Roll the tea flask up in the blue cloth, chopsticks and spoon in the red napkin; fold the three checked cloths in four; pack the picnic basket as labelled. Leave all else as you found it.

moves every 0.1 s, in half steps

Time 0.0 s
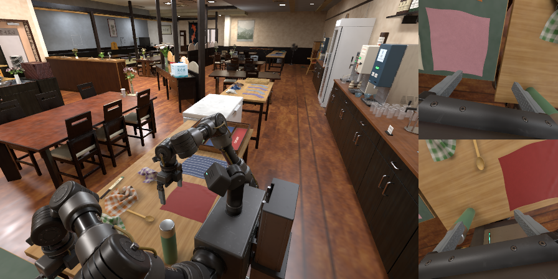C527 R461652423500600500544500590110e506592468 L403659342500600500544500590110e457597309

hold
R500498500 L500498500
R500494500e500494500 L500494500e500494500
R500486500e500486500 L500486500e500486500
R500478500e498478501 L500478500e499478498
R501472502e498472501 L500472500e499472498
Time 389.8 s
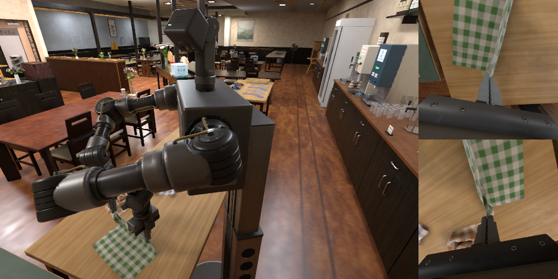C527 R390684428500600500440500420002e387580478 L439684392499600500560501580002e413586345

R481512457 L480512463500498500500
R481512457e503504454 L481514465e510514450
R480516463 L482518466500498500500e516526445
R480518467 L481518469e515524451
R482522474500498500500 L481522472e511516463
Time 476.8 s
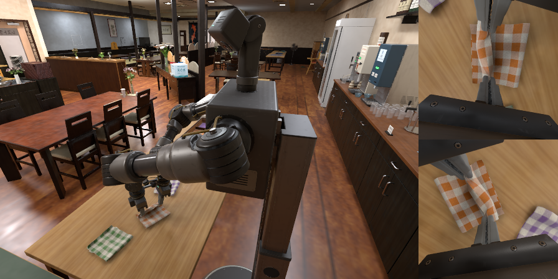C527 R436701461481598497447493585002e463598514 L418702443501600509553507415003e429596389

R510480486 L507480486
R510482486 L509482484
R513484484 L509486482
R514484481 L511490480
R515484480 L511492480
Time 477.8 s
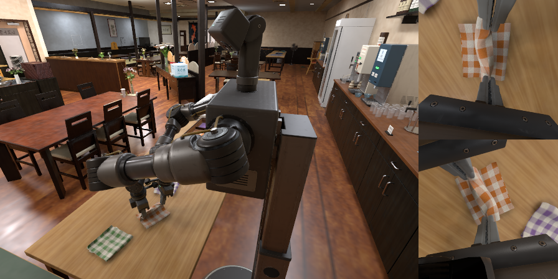C527 R441695453481598497447493585002e460597510 L422697436501600509553507415003e424593380

R496516508 L496510505
R495520513 L495512506
R495520513e503504501 L493514507
R493520512 L494516509
R493520512 L494516509
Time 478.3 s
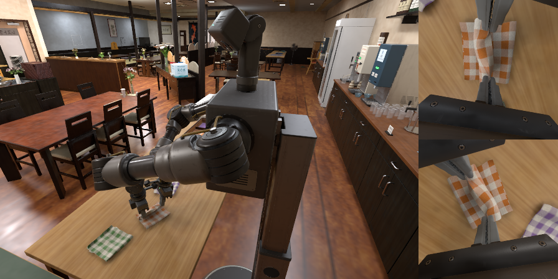C527 R439700456482598497447493585002e461598511 L421701438501600509553507415003e425595382

R493522512 L494516509
R495518511 L495516506
R497516509 L496516505
R497516507 L498514504
R501514504 L499512503
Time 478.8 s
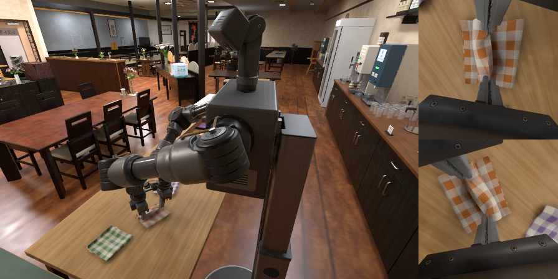C527 R438704458481598497447493585002e463601511 L420705440501600509553507415003e428598386

R501512504 L498510501
R501508504 L498508501
hold
R501502502
hold
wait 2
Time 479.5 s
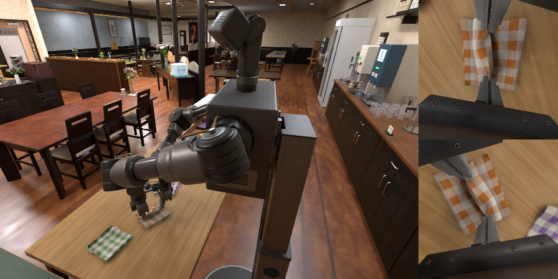C527 R438706458481598497447493585002e463602511 L420706440501600509553507415003e429599387

R498494504500496500500 L498494501500496500500
R492486510500492500500 L495486503500492500500
R487476513500488500500 L492476506500488500500
R484472516502484499500 L488470508498484501500e491478504
R484476518502486499500 L486474512498486501500e495480511
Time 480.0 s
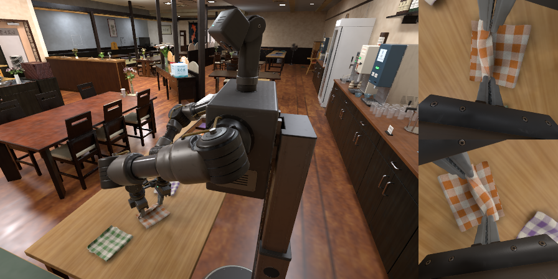C527 R435701461482598495439493579002e462598514 L418701442500600509561507421003e428597386

R483486521500490500500 L484484516500490500500e504490517
R482498524500494500500 L482498520500494500500e513500523
R482508524 L483508521
R484514523 L485514520
R488516518 L485514517
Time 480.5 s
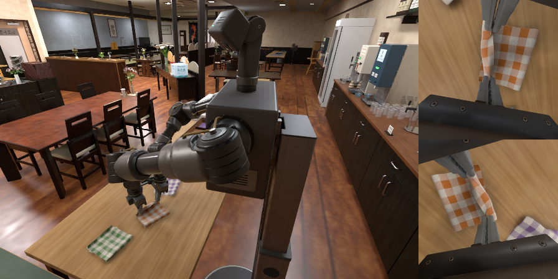C527 R431701466482598494436493577002e463596516 L414702446500600509563507423003e431597393

R492518513 L491516511
R496520508 L495516506
R498516504e500504493 L498514504
R499512503 L497512502
R499506503
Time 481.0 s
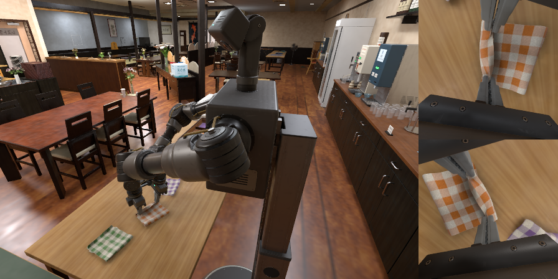C527 R429705468482598494437493577002e463597515 L412705448500600509563507423003e436600398

hold
hold
L500500500
Le497494502
Le493486504
R500500500 Le495482506
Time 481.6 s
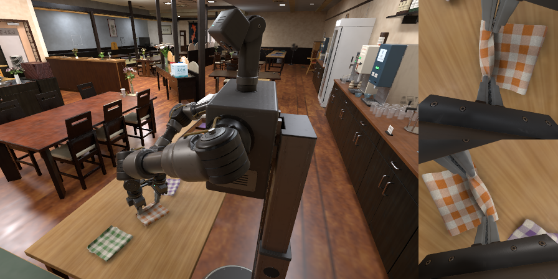C527 R429706468482598494437493577002e463598515 L412706449500600509563507423003e436599399

Le496482508
R503494498500498500500 L502496496500498500500
R507484496500496500500 L504488492500496500500
R509472492500494500500 L508476487500494500500
R514462488502492499500 L513466484500492500500
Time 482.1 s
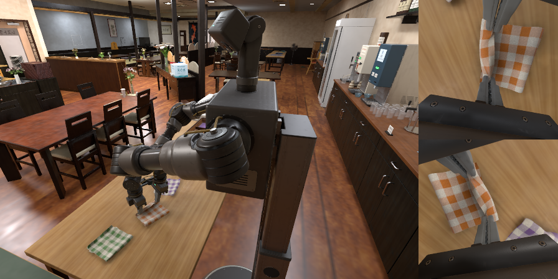C527 R430703467482598494435493575002e463596517 L413703448499600509565507425003e432594397

R517454486502492499500 L515460483500492500500
R518452483502490499500 L513456484500492500500
R521454481500492500500e488468501 L518456480500492500500
R525458476499494498500 L524460474500492500500
R530462470499496498500 L529464468
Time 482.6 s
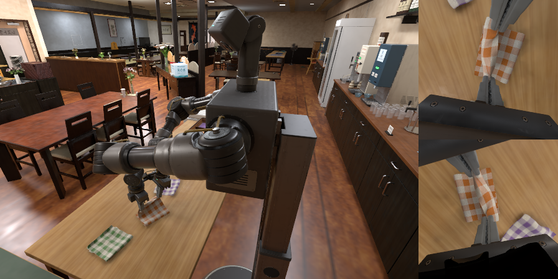C527 R435691462482598493430492571002e461589518 L418693443498600509571508430003e424586388

R535466462 L535468462
R538468460 L538468460
R541468457 L540466456
R542472459 L540472456
R542480459e481494462 L543482454497500499500e487484470
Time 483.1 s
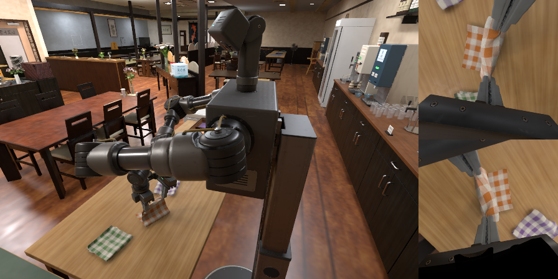C527 R444683453482598492429493570002e457586513 L427685434498600510571508430003e419580377

R544494458 L545494455e492494474
R547506456 L546504454e494504473
R550512452 L548512453e496514473
R548514453 L545514452e498516475
R545516455 L543516456e499518477
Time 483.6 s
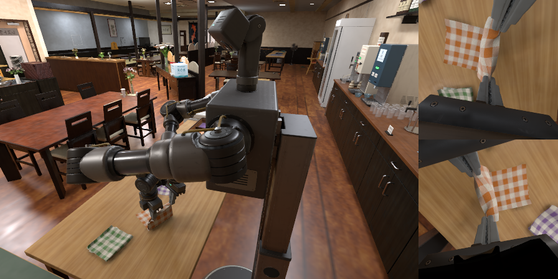C527 R457684441482598492429493570002e454590501 L439685422498600509571507430003e417581370

R540522459 L542522459e501524480
R534530465 L537532465e503530483
R532540469 L531540471e507536486
R526538475 L525538476e508534487
R519530482 L519530482e508526490
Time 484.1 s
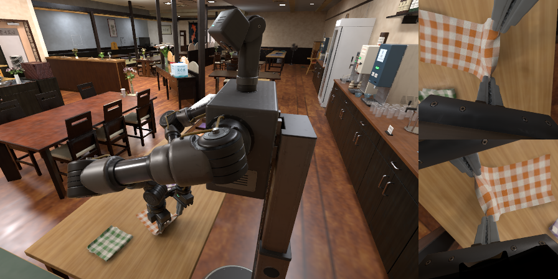C527 R465691433483598492429493570002e456599490 L448693414498600509571507430003e419589366

R507514493 Le502512496
R496498505499498498500 L498500504499500498500
R485486517498498497500 L484486516498500497500
R475478527497500495500 L475476524495500496500
R468474531495500496500 L473474528495500496500
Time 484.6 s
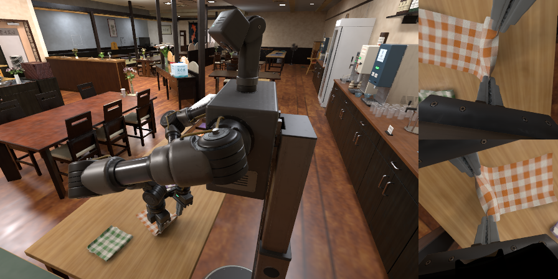C527 R464691434484598491429495570002e456598494 L447693414500600507571505430003e419588367

R470472530495500496500 L471472529495500496500
R473476531495500496500 L471478529494500495500
R476482529496500493500 L471482529494500495500
R474492530493500493500 L471490529494500495500
R470498530493500493500 L471496529494500495500
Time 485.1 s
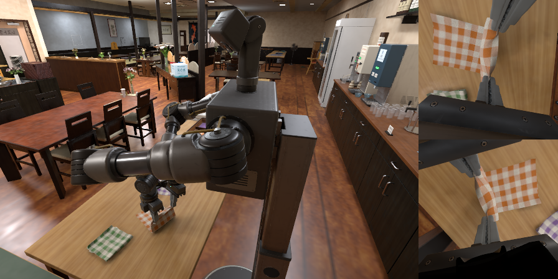C527 R457686441489598486429502570002e457592507 L440688422505600502571498430003e419583374

R470504530493500493500e513486540 L471502529494500495500
R471504529493500493500 L471504529493500493500
R475506527494500495500 L472508526493500493500
R476508526494500495500 L475510524494500495500
R479512526496500493500 L477512523495500496500
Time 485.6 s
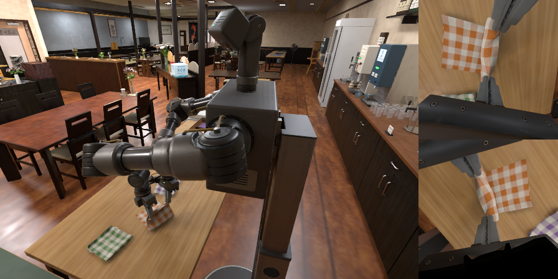C527 R449688448495598481429510570002e460590516 L432690429511599496571489430003e422584383

R480516523494500495500 L479516522495500496500
R480518523495500496500 L479518522495500496500
R480518521495500496500 L480518521495500496500
R482518520497500495500 L480518521496500498500
R482520517497500495500 L481522518498500497500
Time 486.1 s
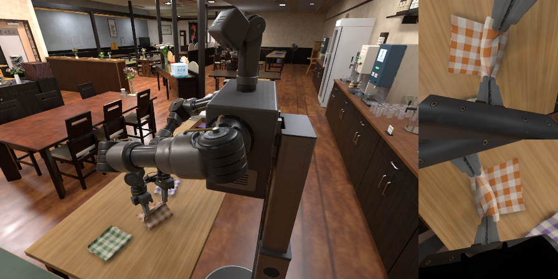C527 R444692454499597476429516569002e463592520 L427694435515599492570484431003e427587393

R486522515 L483522514498500497500
R487524513499500498500 L486522512496500498500
R489526512498500497500 L488522511
R489526512 L488520511497500499500
R491524511497500499500 L488518508
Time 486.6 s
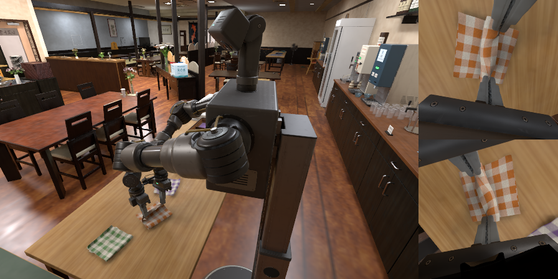C527 R441698457502597474430519569002e464595519 L423699438517598490570480431003e435593402

R494522509499500498500 L490516507499500498500
R496522508 L493518504
R496520505 L493518504
R496516505 L493516504
R498510504 L493510504
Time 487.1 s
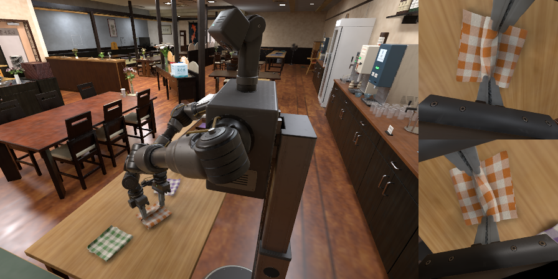C527 R439704459502596474430520568002e465599518 L421704440519598490570479431003e444600408

R499506503500500500500 L497506502
hold
L500502500
hold
hold
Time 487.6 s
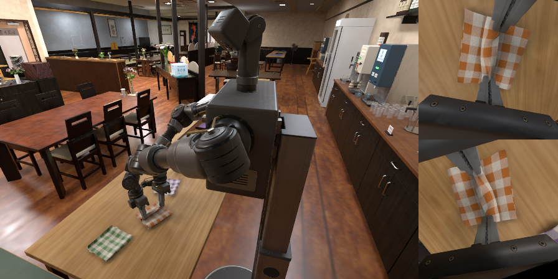C527 R438705459502596473430520568002e465599518 L421705440519598489570479431003e446601410

R500500500501500502515 L501500497501500502505
R500500500504500502510 L501500497503500505509
R500498500505500504500e493492497 L499498498503500505500
R497498499506500505513 L498496501505500504509
L501498502505500504500
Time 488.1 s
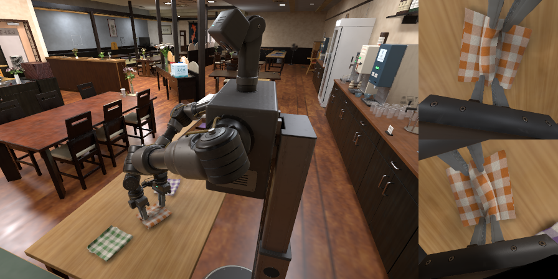C527 R438704460499597476430516569012e464598517 L421705440516598492570483431017e440599405

R500496500504500507500 L502496499506500505500e474496469
R502482499508500509500 L503486498508500509500e458490449
R505470497512500511500 L503470493511500512500e442480428
R504462492513500513500 L502462496513500513500e442474426
R506464491513500513495 L505464494515500512496e452476433
